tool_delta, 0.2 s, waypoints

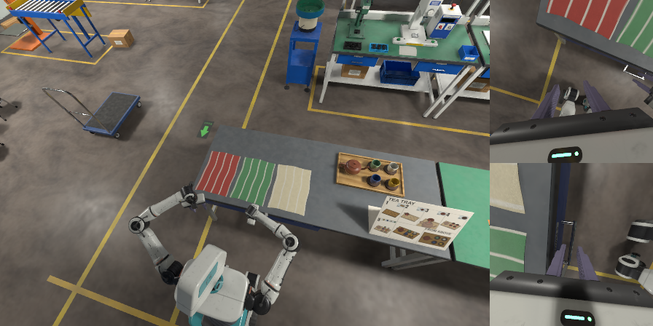R -54 1529 462, 4 99 13, -27 14 -95, 28. L -394 1317 467, 1 100 0, 97 0 23, 60. Base. Camera 2284, -7 85 52, 100 8 0

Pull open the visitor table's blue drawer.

R499500505 B500500500
